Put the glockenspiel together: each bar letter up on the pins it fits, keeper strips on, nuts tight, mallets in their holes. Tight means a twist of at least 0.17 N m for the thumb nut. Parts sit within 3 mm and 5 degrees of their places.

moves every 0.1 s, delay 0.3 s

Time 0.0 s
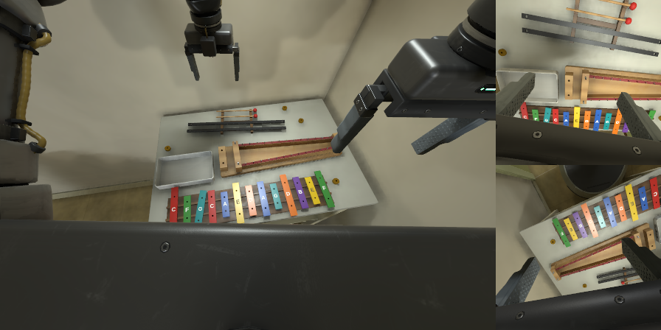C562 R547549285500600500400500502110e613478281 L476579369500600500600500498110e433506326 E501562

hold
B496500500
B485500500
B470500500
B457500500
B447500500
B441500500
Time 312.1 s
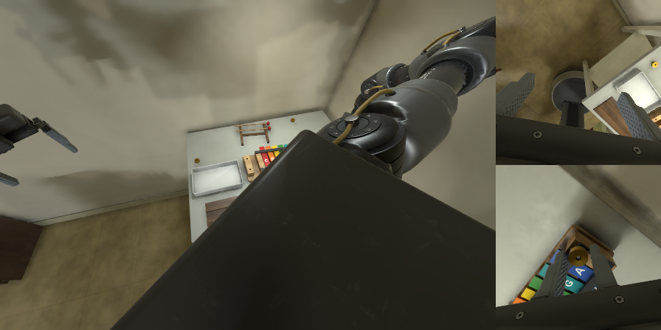C557 R617654388500600500590500457031e612540344 L381581303500600500566500575110e386507242 E451557

R500499500501442500500
R501499500500442500500
R500499500500442500500
R499500500500442500500
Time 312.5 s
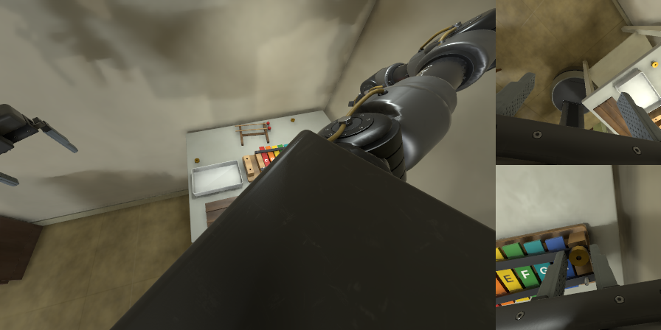C557 R617654388500600499595500532031e611538345 L381581303500600500566500575110e386507242 E451557

R499500500500443500500
R500500500500443500500
R500500500500442500500e496498504
R500500500500455500500e498499502
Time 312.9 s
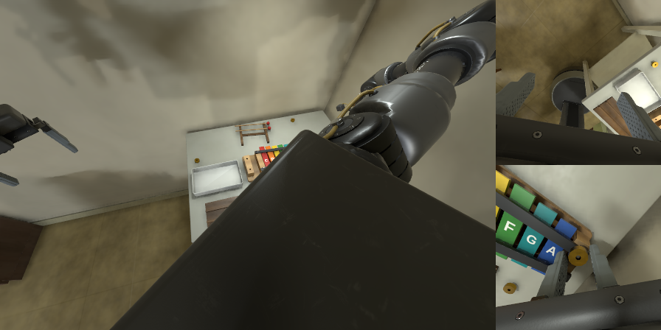C557 R617654388500600500540500592031e609535347 L381581303500600500566500575110e386507242 E451557

R500500499500476500500
hold
hold
hold
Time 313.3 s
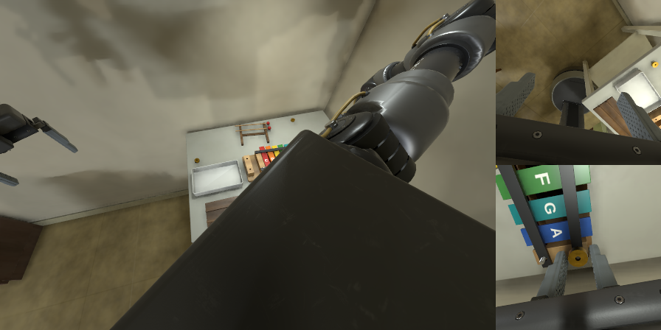C557 R617654388500600500466500594031e607534349 L381581303500600500566500575110e386507242 E451557

R500499500500501500494
hold
hold
R500500500500500500494
hold
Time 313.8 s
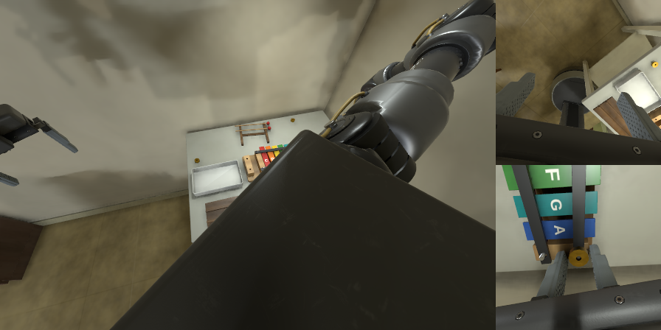C557 R617654388500600500460500592031e607534349 L381581303500600500566500575110e386507242 E451557

R500500500500500500494
R500500500500501500500
R500500500500504500500
R500500500500507500500
R500500500500509500500
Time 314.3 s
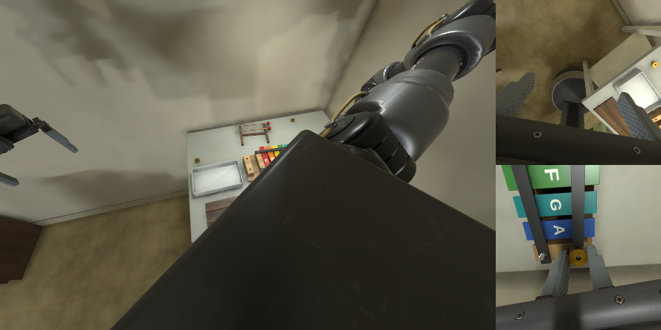C557 R617654388500600500461500592024e607534349 L381581303500600500566500575110e386507242 E451557

R499500500500509500500
R500500500500509500500
R500500500500506500500
R500500500500503500500
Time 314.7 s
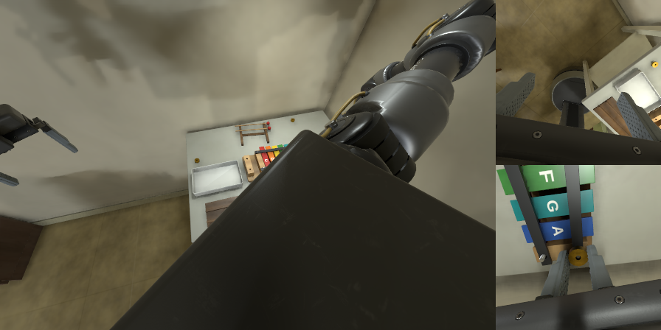C557 R617654388500600500468500595024e607534349 L381581303500600500566500575110e386507242 E451557

hold
hold
R500500500500500500514
R500500500500500500507
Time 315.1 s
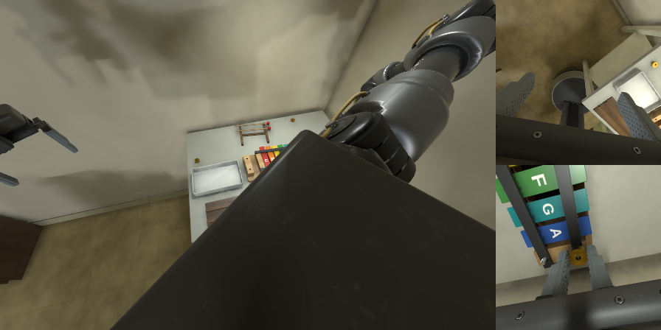C557 R617654388501600500477500597024e607534349 L381581303500600500566500575110e386507242 E451557

hold
hold
hold
hold
R500499499500500500491
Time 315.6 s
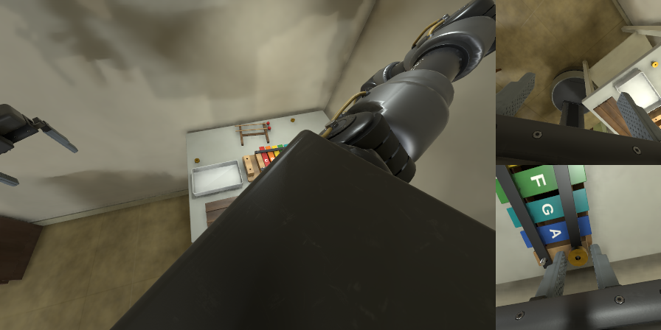C557 R617654388500600500477500597031e607534349 L381581303500600500566500575110e386507242 E451557

hold
R500500500500500500491
hold
hold
hold
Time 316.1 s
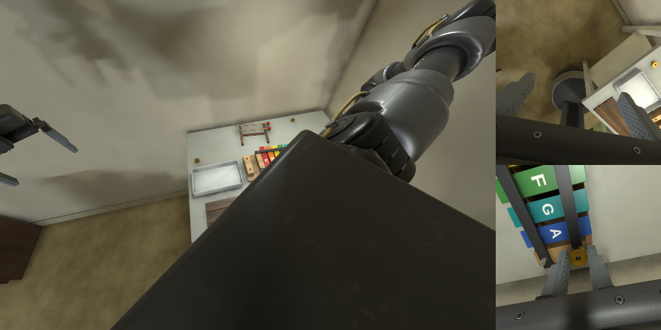C557 R617654388500600500477500597024e607534349 L381581303500600500566500575110e386507242 E451557

R500500500500502500500
R500500500500505500500
R500499500500507500500
R499499500500508500500
R499499500500508500500
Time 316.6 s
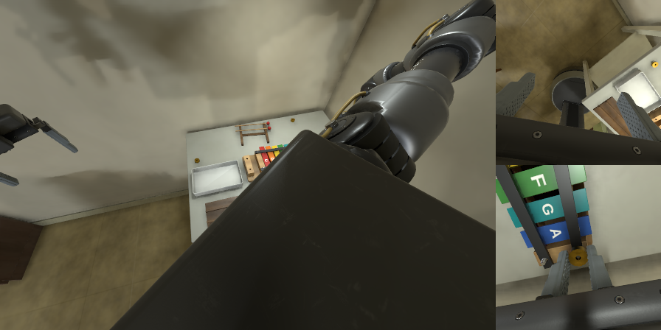C557 R617654388500600500478500597024e607534349 L381581303500600500566500575110e386507242 E451557

R499499500500508500500
R500499500500508500500
R500499500501508500500
R499499500501508500500
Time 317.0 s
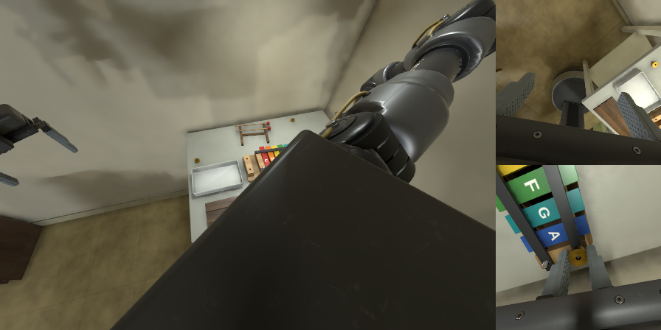C557 R617654388501600500488500599023e607535349 L381581303500600500566500575110e386507242 E451557

R499500500500508500500
R499500500500509501500
R499500500500509501500
R500500500500509500500
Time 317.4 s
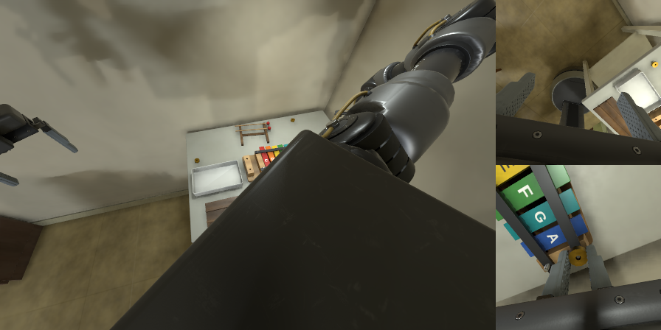C557 R617654388501600500499500600023e607535348 L381581303500600500566500575110e386507242 E451557

R500500500500509500500
R500500500500509500500
R500500500500509500500
R500500500500509500500
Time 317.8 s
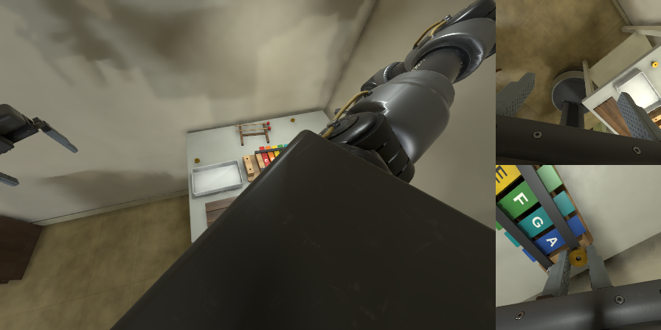C557 R617654388500600500511500599023e608535348 L381581303500600500566500575110e386507242 E451557

R500500500500509500500
R500500500500507500500
R500500500500504500500
hold
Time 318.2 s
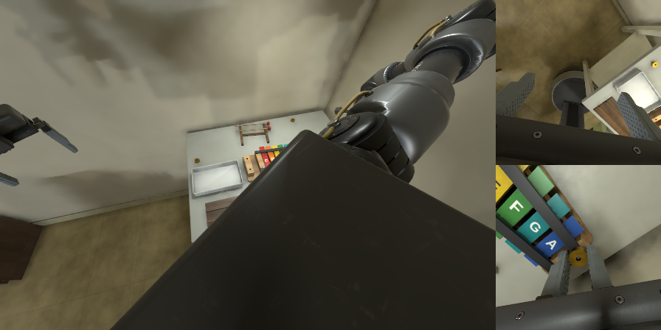C557 R617654388500600500521500598024e608535348 L381581303500600500566500575110e386507242 E451557

hold
R500500500500501500515
R500500500500501500507
hold
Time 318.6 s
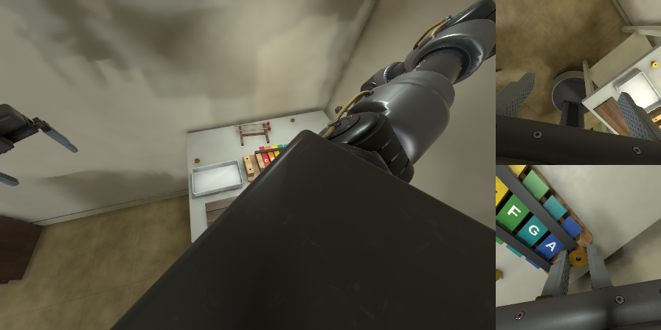C557 R617654388500600500528500596024e608535348 L381581303500600500566500575110e386507242 E451557

hold
hold
R500499499
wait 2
R500500500
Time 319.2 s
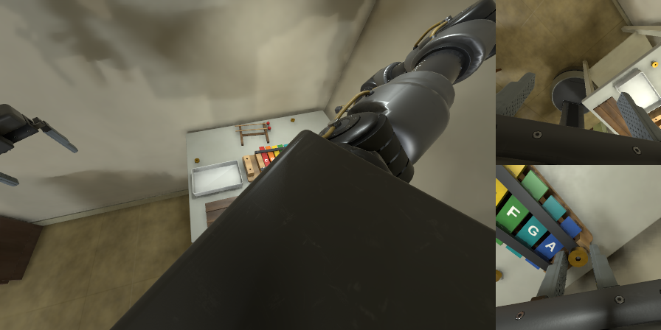C557 R617654388500600500529500596031e608535348 L381581303500600500566500575110e386507242 E451557

R500499500
R500496500
R500492499500500500506
R500485497e506490491
R500480492500499500500
R499482480500497500500
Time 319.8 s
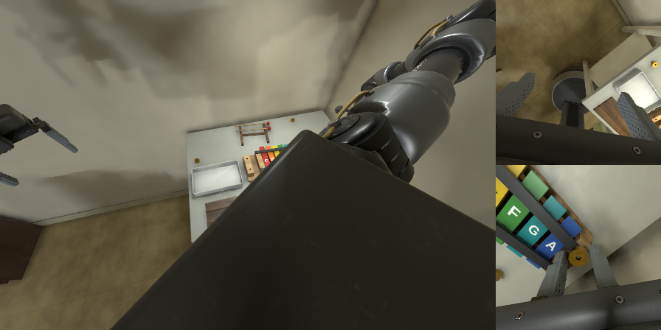C557 R617654388500600500529500596031e608535348 L381581303500600500566500575110e386507242 E451557

R499489467500495500500
R498496456500494500500
R497501451500493500500
R495504448500492500500e508486480
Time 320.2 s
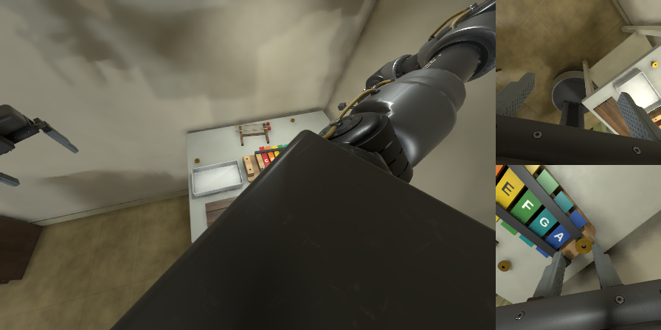C557 R617647384500600500527500596037e611529343 L381581303500600500566500575110e386508242 E451557

R494507447500491500500e508490481
R495514450500493500500
R497520454500494501500
R497526460500496501500
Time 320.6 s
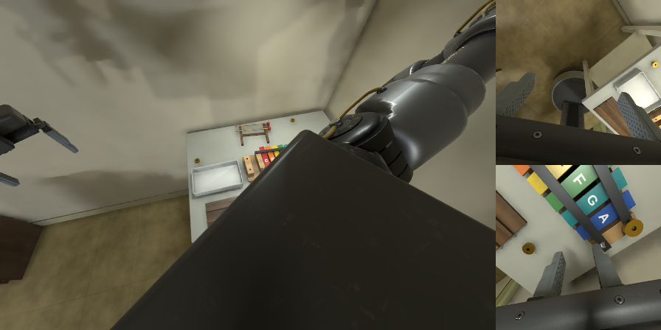C557 R616647365500600500517500598037e614521335 L381581303500600500566500575110e386507242 E451557

R499528469500497500500
R499528480
R500524490
R499517496
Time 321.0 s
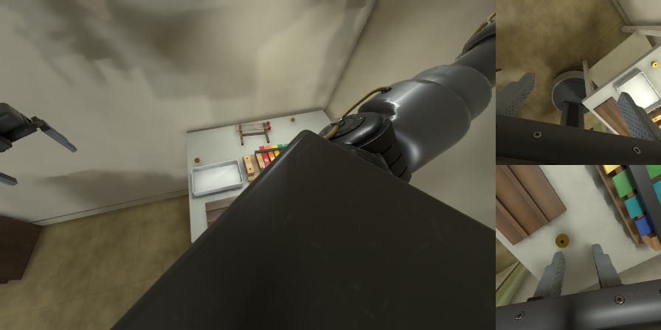C557 R614654346500600501509499600037e617523332 L381580303500600500566500575110e386507242 E451557

R499511499500499500500
R500505500
hold
hold
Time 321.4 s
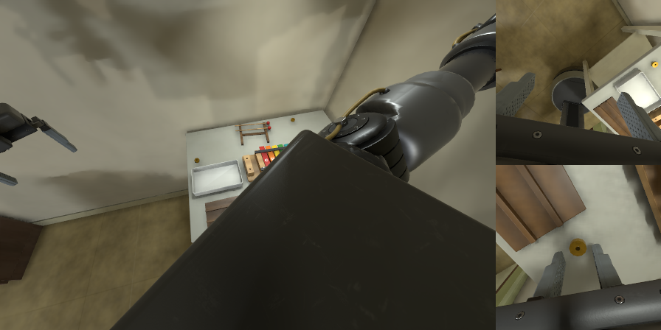C557 R614663340500600501507499600037e616531337 L381580303500600500566500575110e386507242 E451557

hold
hold
R499502500499501500500
R499504500
R499506500
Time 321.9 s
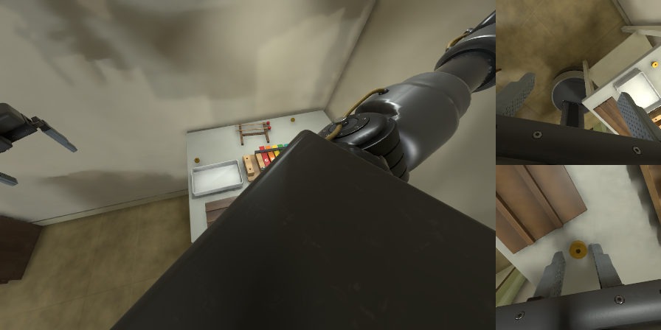C557 R614665340500600501506499600037e615533338 L381580303500600500566500575110e386507242 E451557

R500507500e496506508
R500507501e494507510
R500505500e493505510
R499503500e495503507
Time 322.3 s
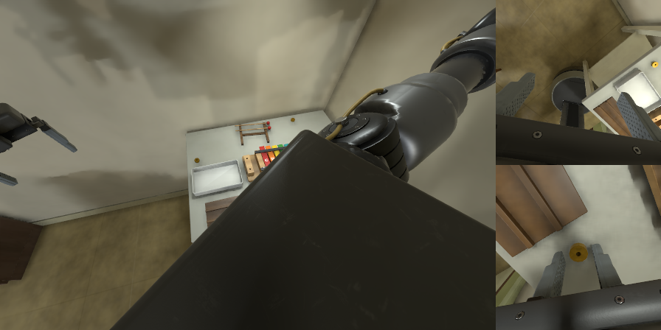C557 R613667340500600500507500600037e615534339 L381580303500600500566500575110e386507242 E451557

hold
hold
hold
hold
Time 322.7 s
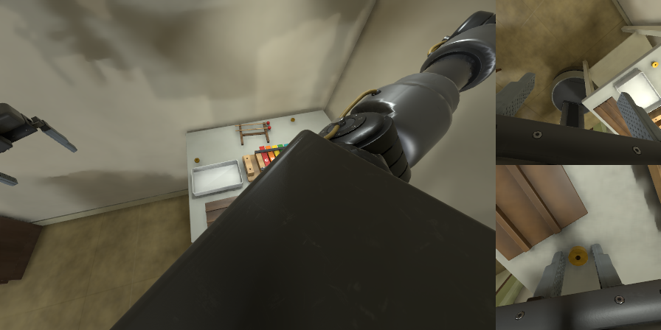C557 R613669340500600500507500600037e613537342 L381580303500600500566500575110e386507242 E451557

R500500500500500500495
hold
R500500500500500500495
hold
R500500500500500500495
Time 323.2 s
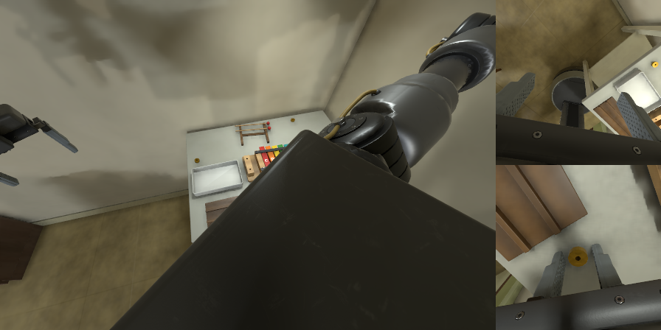C557 R613670341500600500507500600033e612537343 L381581303500600500566500575110e386507242 E451557

hold
R500500500500500500495
hold
R500500499500500500495
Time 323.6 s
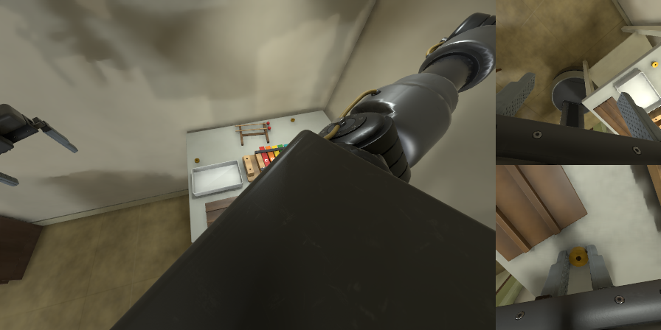C557 R613670341500600500507500600025e612537343 L381581303500600500566500575110e386507242 E451557

R500500499500500500504
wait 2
R500499500
Re497499503
R500498500
R500498500e497498504
R500496500e497497504
R500496499e496497504
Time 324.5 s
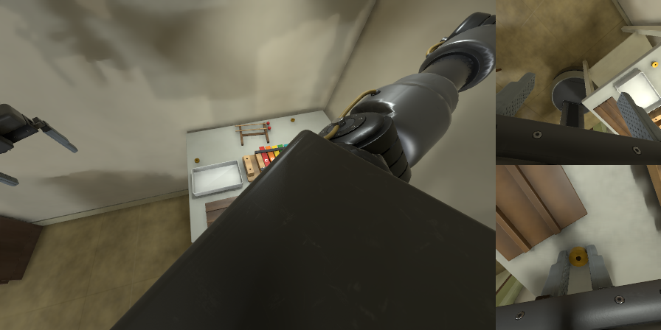C557 R613669341500600500507500600024e612536343 L381580303500600500566500575110e386507242 E451557

R499497500e497497502
R499496500e498496501
R500494500
R501493499
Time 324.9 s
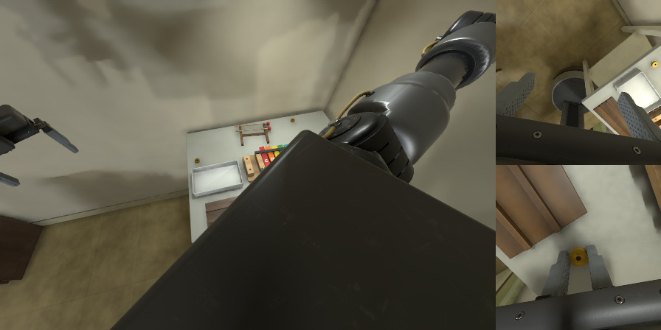C557 R613668341500600500507500600024e611536345 L381581303500600500566500575110e386507242 E451557

R500493499
R500492500
R500488500
R500484501
